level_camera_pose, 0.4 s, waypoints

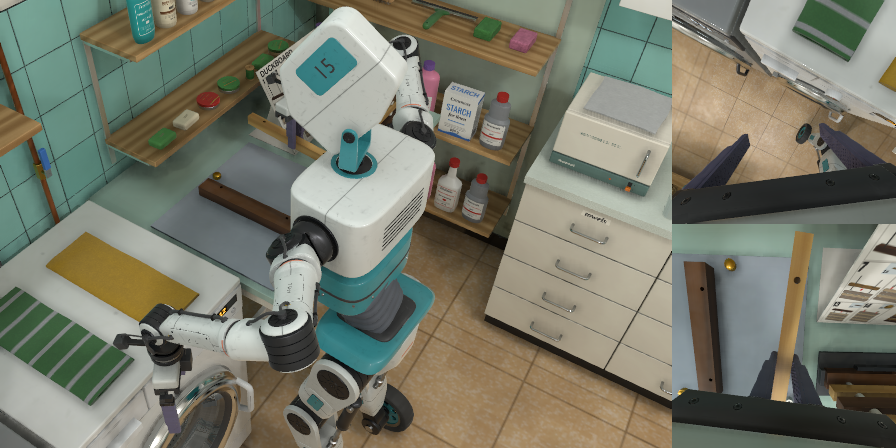R -63 1306 1658, 0 100 0, 62 0 79, 24. L -278 1307 771, 0 100 -1, -9 1 100, 128. Base. Camera 2254, 3 71 71, 100 -5 0
R484827665500600500562500579024 L431827443500600499491501600128 B500500500

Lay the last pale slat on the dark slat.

R492787664500600500576500565000
